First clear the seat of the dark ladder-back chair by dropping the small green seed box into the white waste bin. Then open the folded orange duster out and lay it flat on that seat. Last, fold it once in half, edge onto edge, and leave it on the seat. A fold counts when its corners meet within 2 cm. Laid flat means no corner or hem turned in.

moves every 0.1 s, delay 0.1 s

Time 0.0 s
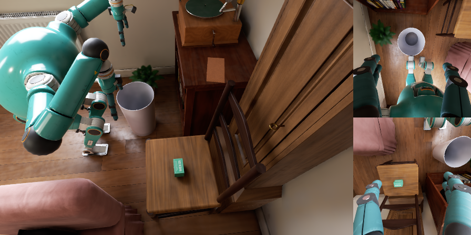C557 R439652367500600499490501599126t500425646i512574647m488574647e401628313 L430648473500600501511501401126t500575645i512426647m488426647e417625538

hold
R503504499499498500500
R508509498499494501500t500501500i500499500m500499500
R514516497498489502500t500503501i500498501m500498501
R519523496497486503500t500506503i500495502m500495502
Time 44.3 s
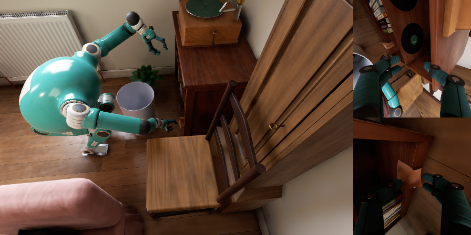C557 R493841451563571532437571468043t500471645i512531646m488531646e448739390 L473693499563576484574435481048t500533645i512468646m488469646e416697562

R512519507
Rt500497501
R502502501
hold
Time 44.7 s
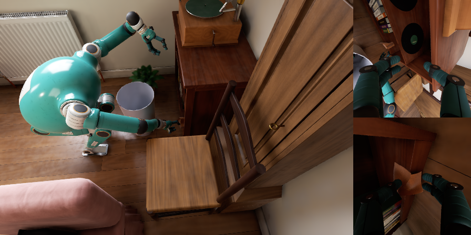C557 R497846453564570532437572469043t500469646i512529646m488529646e445744393 L473693499563576484574435481048t500533645i512468646m488469646e416697562

hold
R505505503500499500500
R510510506500498500500
R512513507499497501500
R512513507499497501500
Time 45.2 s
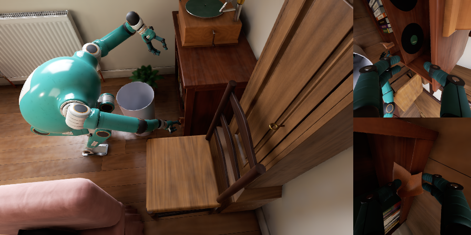C557 R499849455564570533438571468043t500469646i512529646m488529646e441748398 L473693499563576484574436481048t500533645i512468646m488469646e416697562

R509512505
R506510503500499500500
R504508502500499500500
R503507501
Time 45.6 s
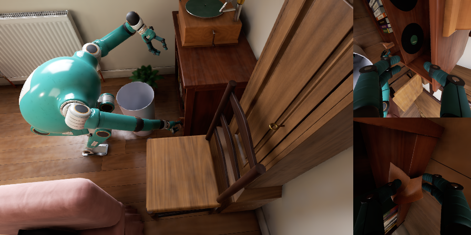C557 R503853457562571534438571466043t500469646i512529646m488529646e435754403 L473693499563576484574436481048t500533645i512468646m488469646e416697562

R502508500
R501507500
R500504500
hold
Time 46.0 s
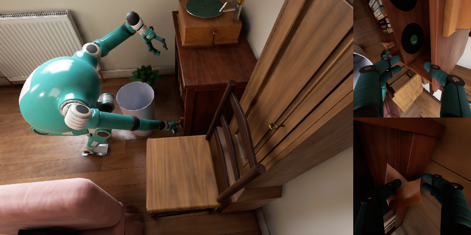C557 R504856457562571534438571466043t500469646i512529646m488529646e428759408 L473693499563576484574436481048t500533645i512468646m488469646e416697562

hold
hold
R497496499t500496500i500505501m500505501
R493491497t500498500i500503501m500503501
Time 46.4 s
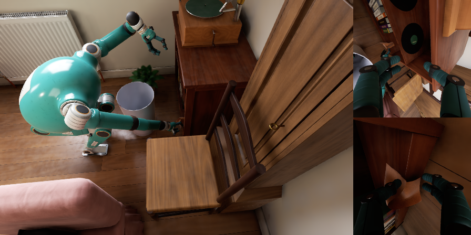C557 R503856457562571534438571466044t500468646i512530646m488530646e430757406 L473693499563576484574435481048t500533645i512468646m488469646e416697562

R493493496499500502500t500490500i500511500m500511500
R493500497498499504500t500498500i500502500m500502500
R495504497498499504500t500491500i500509500m500509500
R495505497498499505500t500498500i500502500m500502500
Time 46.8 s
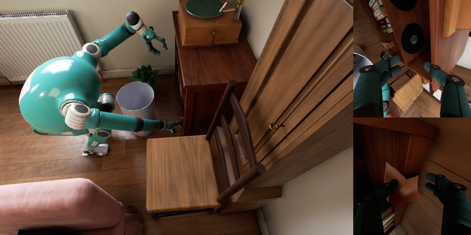C557 R500855455559574533436568464057t500462646i512537647m488537647e437752401 L473693499563576484574436481048t500533645i512468646m488469646e416697562

R495504497497499505500t500490500i500510500m500510500
R494503497497499505500t500497500i500502500m500502500
R493504497497499505500t500490500i500510500m500510500
R494503497497499505500t500496500i500503500m500503500
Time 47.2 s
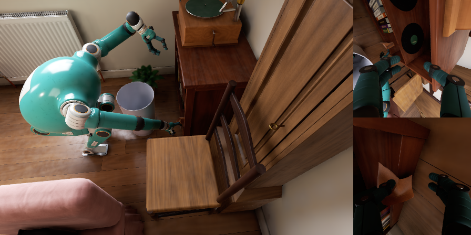C557 R498857453553579531432561460071t500455646i512543647m488543647e438750403 L473693499563576484574436481048t500533645i512468646m488469646e416697562

R494502497497499505500t500490500i500511500m500511500e504495500
R494503496497499505500t500485500i500516500m500516500
R498507494497500505500t500477500i500519500m500519500
R505506500i500517500m500517500
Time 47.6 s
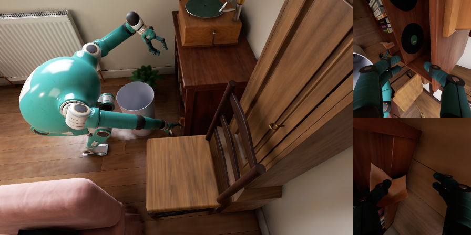C557 R496859451547584527428554457103t500439646i512559648m488559648e439748404 L473693499563576484574435481048t500533645i512468646m488469646e416697562

R507502506t500489500i500511500m500512500
R504501505t500495500i500509499m500509499
R501503500t500495499
R499505499t500497499
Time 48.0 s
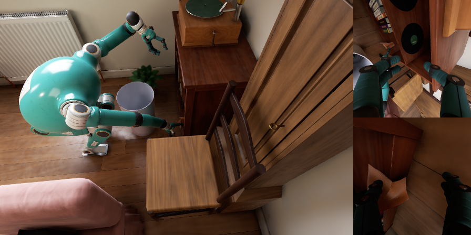C557 R498860453546584527428554457126t500426646i512572647m488572647e434751410 L473693499563576484574436481048t500533645i512468646m488469646e416697562

R499505500
R499505500500500501500i500501500m500501500e489512499
R500503500
hold
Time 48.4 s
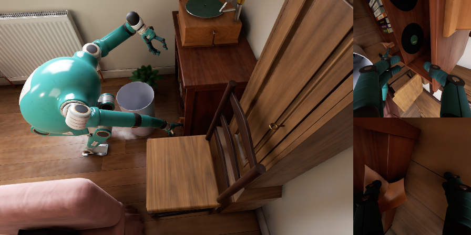C557 R497861453546585527427553457126t500425645i512574647m488574647e431755410 L473693499563576484574435481048t500533645i512468646m488469646e416697562

hold
hold
R500502500500500499500
R500504500501500498500
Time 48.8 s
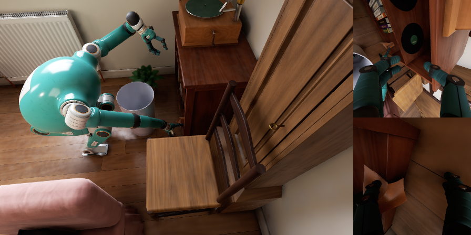C557 R498862453547584527428554457126t500425645i512574647m488574647e430756410 L473693499563576484574435481048t500533645i512468646m488469646e416697562

R500504501502500498500e484515501
R501504499501500497500e483515502
R500504496e489509501
R499504495500500499500e494505500
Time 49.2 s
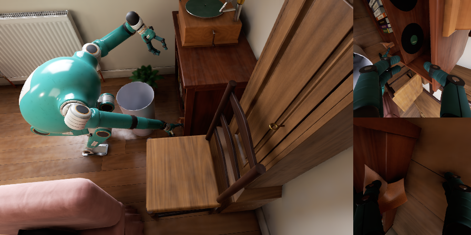C557 R498862454548583528429556458126t500425645i512574646m488574647e426760411 L473693499563576484574435481048t500533645i512468646m488469646e416697562

hold
hold
R500503496499499500500
R499502496498499501500
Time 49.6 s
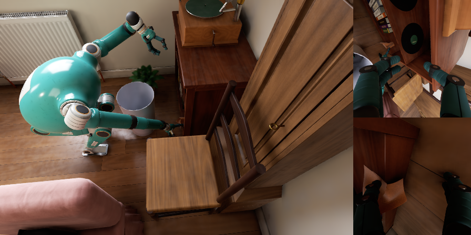C557 R497863453547584528427555458126t500425645i512572647m488573647e426759410 L473693499563576484574435481048t500533645i512468646m488469646e416697562

R499500498498499502500m500501499
R499498500498499503500i500503499
R499497500498499504500t500502501i500501500
R499497500498500504500
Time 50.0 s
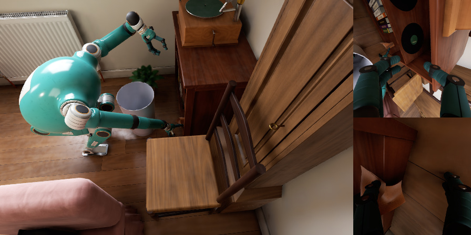C557 R497862452543586525425550456126t500424645i512574647m488574646e429757409 L473693499563576484574435481048t500533645i512468646m488469646e416697562

hold
hold
Rt500502501
hold
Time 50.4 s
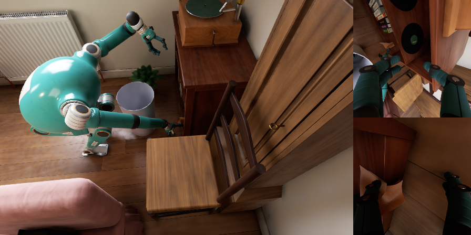C557 R497862452542587524424549456126t500424645i512574647m488574646e430756409 L473693499563576484574435481048t500533645i512468646m488469646e416697562

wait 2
R499501500
R498502499
R497502499
R497502499t500503501
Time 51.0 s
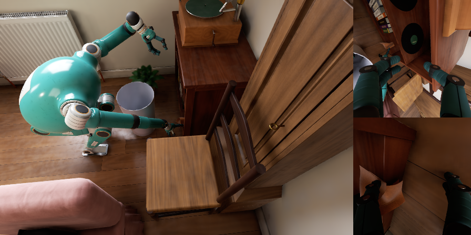C557 R497862452542587525425549456126t500423645i512574647m488574646e430756409 L473693499563576484574435481048t500533645i512468646m488469646e416697562

hold
R497501500t500505502
hold
R498501499
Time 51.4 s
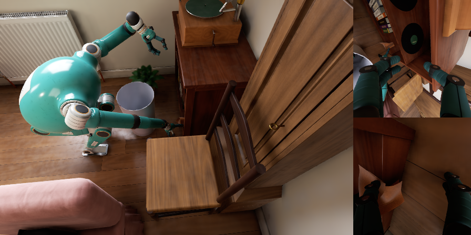C557 R496862452542587525425549456126t500423645i512574647m488574646e431756409 L473693499563576484574435481048t500533645i512468646m488469646e416697562

Rt500506502
hold
hold
R499501496t500507503e504499493
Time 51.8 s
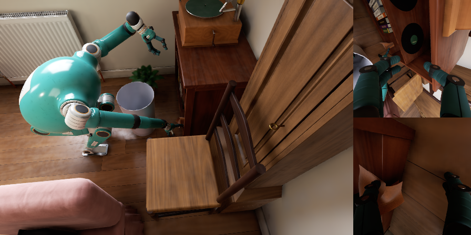C557 R496862452542587525425549456126t500423645i512574647m488574646e431756409 L473693499563576484574435481048t500533645i512468646m488469646e416697562

R499501492
R500501489
R500501489t500507503
R500501489499500501500t500507503
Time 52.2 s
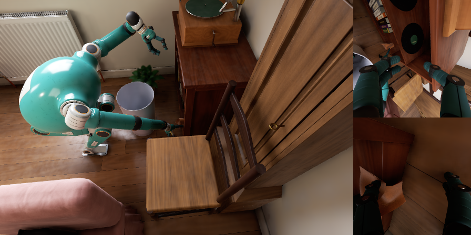C557 R496862449542587525425549456126t500424645i512574647m488574646e434754405 L473693499563576484574435481048t500533645i512468646m488469646e416697562

R500501489e507497488
R500501489t500508503e506498487
R499501488e506498488
R499501489e505497489
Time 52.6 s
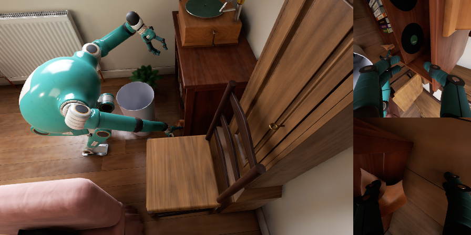C557 R497862445542587525425549455126t500424645i512574647m488574646e436753400 L473693499563576484574435481048t500533645i512468646m488469646e416697562

R500501489
hold
hold
hold
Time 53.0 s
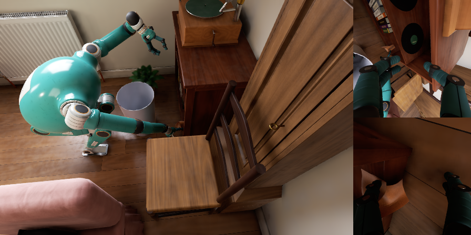C557 R497862443542587525425549456126t500425645i512574647m488574646e437753398 L473693499563576484574435481048t500533645i512468646m488469646e416697562

hold
R499501499501502501500t500506502i500498500m500497501
R500500501502503501500t500502501i500491500m500494501
R502500502503504501500t500501500i500490499
R502499504503505501500t500499500i500490499m500492500
R503498504503504500500i500496500m500489500
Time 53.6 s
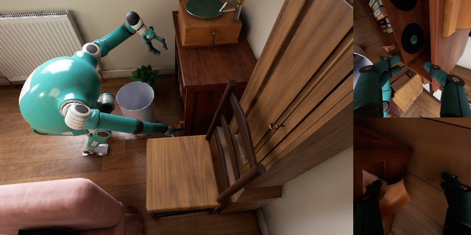C557 R498862444543586527423551461124t500425646i512565647m488568647e436754399 L473693499563576484574435481048t500533645i512468646m488469646e416697562

R503497504503504499500i500493500m500490499
R503498504504504499500i500495500m500490499
R504498504504504500500i500492500m500489500
R504498504504504500500t500501500m500500501
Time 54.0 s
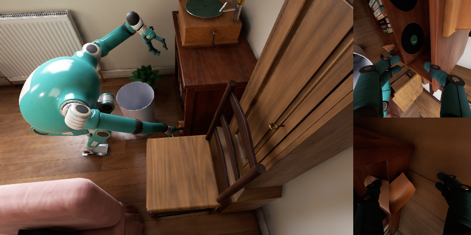C557 R500861446546584528422553468115t500424646i512558647m488556646e435755399 L473693499563576484574435481048t500533645i512468646m488469646e416697562

R504497504503504499500t500508502m500497501
R504498503503504499500t500504500i500498500m500497500
R504497503504504499500t500510499i500490499m500490499
R504497504504504499500t500510499i500489500m500490500
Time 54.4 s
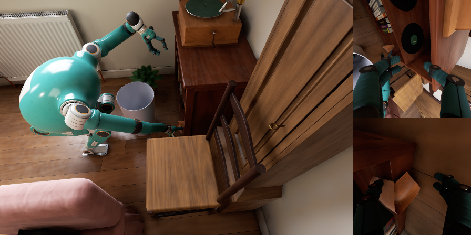C557 R501860448548582530420555476105t500430647i512554647m488551647e434756400 L473693499563576484574436481048t500533645i512468646m488469646e416697562

R505498502503505499500t500513499i500488500m500489500
R504498503503504499500t500513499i500488500m500488500
R504497502503504499500t500512500i500488500m500489500
R504497503503504499500t500511500i500488500m500488500
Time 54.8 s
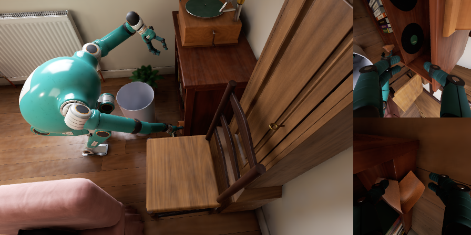C557 R503859449551580531420557483077t500445645i512539647m488538647e433757401 L473693499563576484574436481048t500533645i512468646m488469646e416697562

R504497502503504499500t500511500i500490500m500495500
R503499501502503499500t500511500i500495500m500494500
Rt500511500i500496500m500496500
Rt500512500
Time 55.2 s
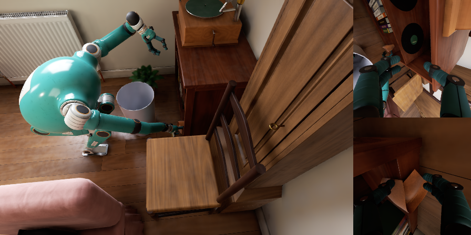C557 R505858450554579531420559489055t500458646i512529647m488530647e432758402 L473693499563576484574436481048t500533645i512468646m488469646e416697562

Rt500512500
Rt500504499i500496499m500495499
Rt500511497i500489497m500488497
Rt500517495i500483496m500483495
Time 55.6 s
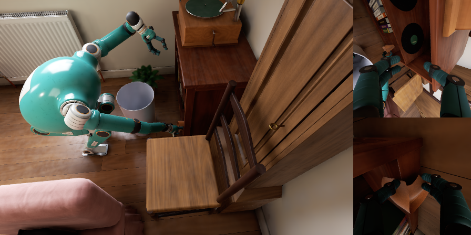C557 R505858450554578531420559489042t500466646i512526646m488526647e432758402 L473693499563576484574435481048t500533645i512468646m488469646e416697562

Ri500486497m500486496
Rt500512498i500492499m500492499
Rt500507500
R497503499t500504501i500501502m500500502
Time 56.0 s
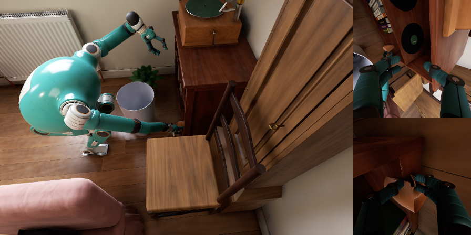C557 R506857450554578531420560489019t500475643i512512643m488511643e432757402 L473693499563576484574435481048t500533645i512468646m488469646e416697562

Rt500502501i500502502m500502502
hold
Rt500501501
Rt500500501i500501501m500501501
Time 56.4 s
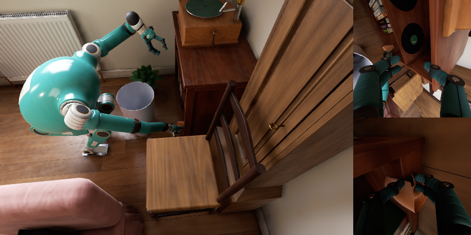C557 R506857450555578531421560490020t500476644i512513645m488513645e432757402 L473693499563576484574435481048t500533645i512468646m488469646e416697562

Rt500500501m500501501
Rt500500501i500501501m500501501
hold
hold
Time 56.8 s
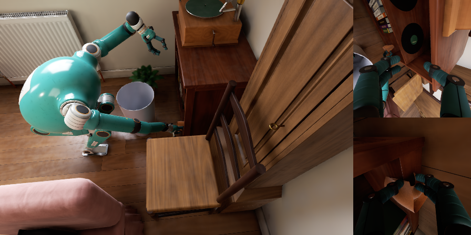C557 R505857450554578531421560490024t500473645i512515646m488514646e432757402 L473693499563576484574435481048t500533645i512468646m488469646e416697562

Rt500501500
hold
R498502499t500507499i500496499m500496499
R500499500t500516496i500490496m500490496
R502497501t500524491i500484493m500484493
R502497501t500524490i500484493m500484493
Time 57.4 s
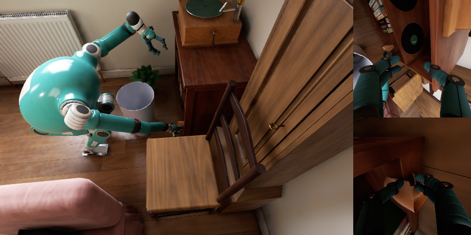C557 R506856450554578531420560490014t500478644i512509644m488509645e433757402 L473693499563576484574435481048t500533645i512468646m488469646e416697562

R501498502t500519492m500487495
R501498501i500491497
Rt500513495m500489496
Rt500514494i500490496m500488495
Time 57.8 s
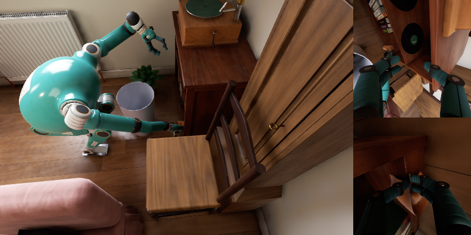C557 R507855451554578531420559489000t500488641i512503642m488504643e434756401 L473693499563576484574436481048t500533645i512468646m488469646e416697562

Ri500490496
Rt500515494i500489496
Rm500487494
Ri500489495
Rt500516493i500488495m500486494
hold
R500501500t500517492i500488494
Ri500488494m500485493e502496504
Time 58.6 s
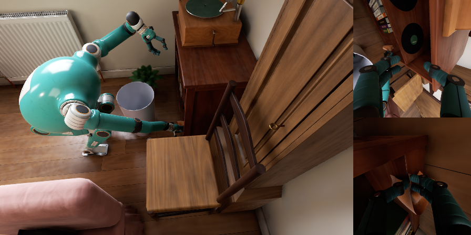C557 R507855451554578531420559489000t500487643i512502644m488504645e434756402 L473693499563576484574435481048t500533645i512468646m488469646e416697562

hold
R500500501e502495505
Re501496505
Re501496505
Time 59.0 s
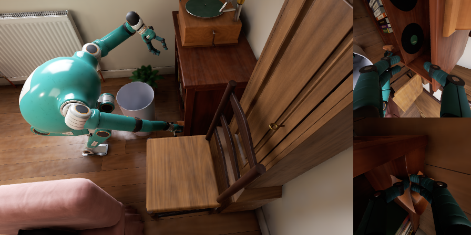C557 R507855451554578531420559489000t500487643i512502644m488504645e435754404 L473693499563576484574435481048t500533645i512468646m488469646e416697562

hold
hold
hold
R500495502
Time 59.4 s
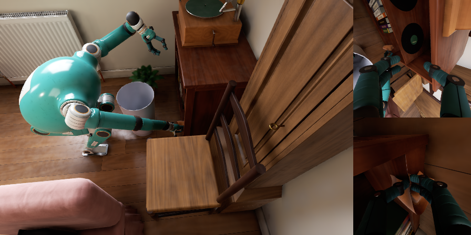C557 R507855451554579531420559489000t500487643i512502644m488504645e435753404 L473693499563576484574435481048t500533645i512468646m488469646e416697562

R500489505
R501484509
R502483512
R503482515501499500500
